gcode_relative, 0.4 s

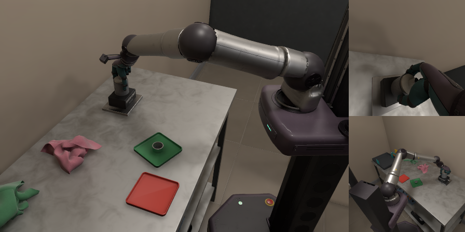R 650 -297 104, 0 1 -100, 48 -87 -1, 52, tips 17 12 125, 24 79 125, 6 79 125, -10 40 59, -21 40 53. Base. Camera 482 784 766, -4 -79 -61, -100 4 2

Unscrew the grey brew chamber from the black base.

G91 G1 X-0.2 Y0.6 Z-0.2 A-0.2 B0.2 C34.2 S36.9
M100 (ring) -0.4 0.8 -1.5
M100 (little) -0.3 0.9 -1.6
